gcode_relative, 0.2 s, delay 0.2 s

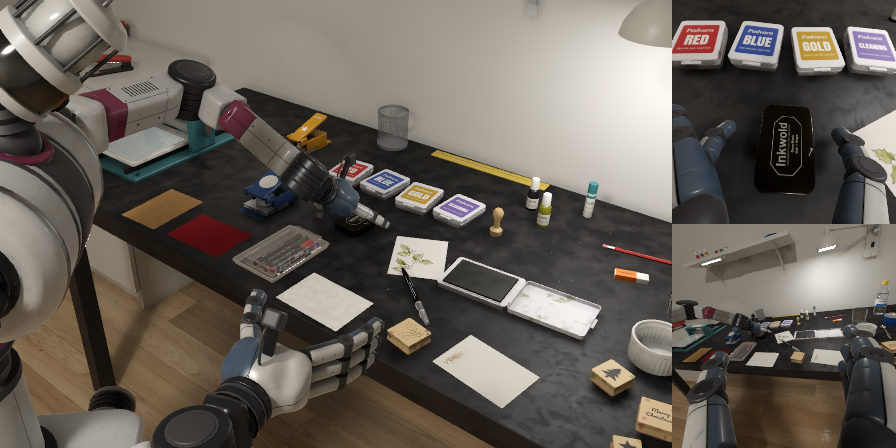R 560 -231 273, 50 86 -7, 86 -51 -10, 126, tips 0 -75 145, 23 74 147, 0 74 147, -23 74 147. L 707 427 27, 53 52 -67, 69 -72 -2, 112, tips 0 66 146, 23 -103 129, 0 -64 147, -23 -102 129. Camera 522 -868 795, 9 85 -52, 99 -10 0

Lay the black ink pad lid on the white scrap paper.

T2 G91 G1 X0.1 Y-1.2 Z-0.8 A0.0 B0.0 C0.0 S85.6
T2 M100 (thumb) 0.0 -2.3 0.5
T2 M100 (middle) 0.0 6.5 -0.4
